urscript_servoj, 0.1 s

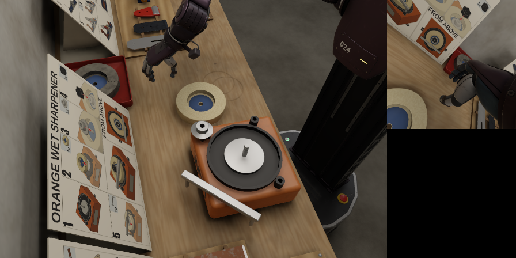R joints 109 57 -121 103 -116 64 -102, 538 -284 958, -8 2 -100, 91 -40 -8, 44, tips 13 11 104, 17 67 106, 3 67 105, -11 68 102, -23 69 92. Torso joints 656. Base. Camera 841 322 1676, -32 -47 -82, -84 54 2
servoj([1.9109, 0.9877, -2.1189, 1.7994, -2.0265, 1.1195, -1.7774])
rq_move(115)
set_thumb([0.013, 0.011, 0.104])
set_index([0.017, 0.067, 0.106])
set_middle([0.003, 0.067, 0.105])
set_ring([-0.011, 0.068, 0.102])
set_little([-0.023, 0.069, 0.092])
set_torso([0.656])
set_base([0.000, 0.000, 0.0000])

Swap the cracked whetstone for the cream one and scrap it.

servoj([1.8970, 0.9381, -2.0915, 1.7936, -1.8680, 1.1264, -1.8888])
rq_move(116)
set_thumb([0.013, 0.010, 0.104])
set_middle([0.003, 0.068, 0.105])
set_base([0.000, 0.000, 0.0001])
